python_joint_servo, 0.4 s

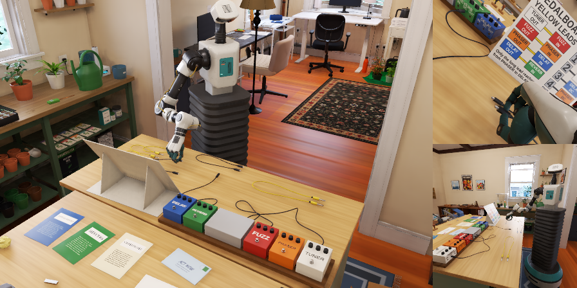R joints -14 31 118 -2 -83 64, 353 -419 50, 0 0 -100, 64 -77 0, 0, tips 18 35 106, 18 57 108, 6 45 63, -10 42 56, -22 41 51. Torso joints 430. Base. Camera 1926 -934 1051, -80 37 -48, 42 91 0
arm.servo_j([-0.247, 0.548, 2.056, -0.043, -1.449, 1.114])
arm.gripper.move(0.000)
arm.move_thumb(0.018, 0.035, 0.106)
arm.move_index(0.018, 0.057, 0.108)
arm.move_middle(0.006, 0.045, 0.063)
arm.move_ring(-0.010, 0.042, 0.056)
arm.move_little(-0.022, 0.041, 0.051)
torso.move(0.430)
base.move(0.000, 0.000, 0.000)

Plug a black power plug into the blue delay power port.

arm.servo_j([-0.198, 0.709, 2.150, 0.085, -1.621, 1.281])
arm.move_thumb(0.019, 0.042, 0.103)
arm.move_index(0.020, 0.051, 0.105)
arm.move_middle(0.007, 0.044, 0.064)
arm.move_little(-0.021, 0.041, 0.052)
